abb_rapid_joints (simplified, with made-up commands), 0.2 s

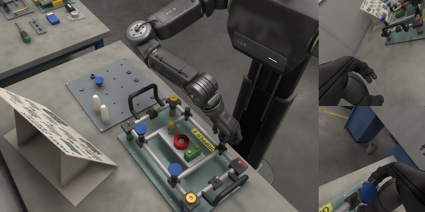R joints 67 24 -86 114 81 -58 -19, 344 73 154, 0 0 -100, -25 97 0, 50, tips 13 8 104, 20 71 106, 5 71 105, -8 34 55, -18 32 50. L joints 118 91 -122 82 124 -69 -66, 435 508 235, 0 0 -100, -64 77 0, 32, tips 12 -17 104, 20 -61 106, 5 -62 105, -8 -34 55, -18 -33 50. Torso joints 832. Base. Camera 891 315 943, -47 -46 -76, -71 70 1
T_ROB_R: MoveAbsJ [67.4,24.3,-85.6,113.6,80.5,-58.1,-19.3], v10, fine, tool0;
T_ROB_R: g_MoveTo 49.6;
T_ROB_R: Set_thumb [13.0,8.4,104.5];
T_ROB_R: Set_index [20.4,70.7,105.9];
T_ROB_R: Set_middle [4.8,70.6,105.4];
T_ROB_R: Set_ring [-8.2,34.4,55.1];
T_ROB_R: Set_little [-17.6,32.4,50.1];
T_ROB_L: MoveAbsJ [118.4,90.7,-121.9,82.3,123.6,-68.5,-66.0], v10, fine, tool0;
T_ROB_L: g_MoveTo 32.2;
T_ROB_L: Set_thumb [12.2,-16.8,104.1];
T_ROB_L: Set_index [19.7,-61.5,105.6];
T_ROB_L: Set_middle [5.4,-61.8,105.0];
T_ROB_L: Set_ring [-8.0,-33.9,55.1];
T_ROB_L: Set_little [-18.3,-33.0,50.1];
Set_torso [831.9];
Set_base [0.0,0.0,0.0];

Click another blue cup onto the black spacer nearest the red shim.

T_ROB_R: MoveAbsJ [67.0,24.2,-85.8,113.3,80.1,-57.8,-19.6], v20, fine, tool0;
T_ROB_R: Set_thumb [13.1,9.2,104.4];
T_ROB_R: Set_index [20.5,70.7,105.9];
T_ROB_R: Set_middle [4.9,70.7,105.4];
T_ROB_R: Set_ring [-8.3,34.4,54.4];
T_ROB_R: Set_little [-17.3,32.5,50.3];
Set_base [0.0,-0.1,0.0];
